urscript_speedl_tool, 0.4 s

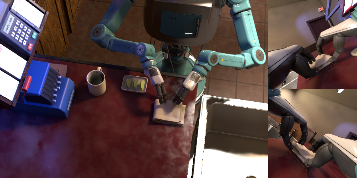R 120 1571 874, 24 77 -60, 12 -63 -76, 36, tips 15 21 125, 21 72 125, 4 72 125. L 184 1573 875, -50 77 -39, 26 56 79, 29, tips 15 -25 125, 21 -69 126, 4 -69 126. Camera 1612, 0 86 51, 100 0 0

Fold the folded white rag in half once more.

speedl(in_tool([-0.003, -0.010, 0.008, -0.03, 0.03, 0.08]), a=5) # right
rq_move(160) # right
set_thumb([0.000, 0.000, 0.000]) # right
set_index([0.000, 0.000, 0.000]) # right
set_middle([0.000, 0.000, 0.000]) # right
speedl(in_tool([0.012, 0.006, 0.018, 0.04, 0.03, 0.01]), a=5) # left
rq_move(176) # left
set_thumb([0.000, 0.000, 0.000]) # left
set_index([0.000, 0.000, 0.000]) # left
set_middle([0.000, 0.000, 0.000]) # left
